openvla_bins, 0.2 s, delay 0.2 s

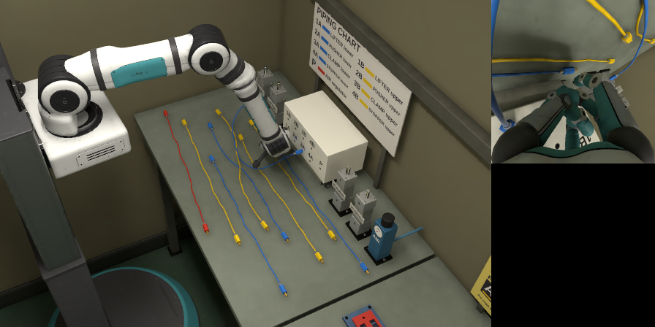R 103 -78 1920, 6 -5 100, 6 -100 -5, 21, tips 0 31 91, 15 -5 147, -3 -9 125, 7 -13 108, -15 -5 146. Base. Camera 1398, 0 -68 -73

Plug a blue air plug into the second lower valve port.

130 126 140 128 128 128 46 128 128 128 128 128 128 128 128 128 128 128 128 128 128 128 128 128 128
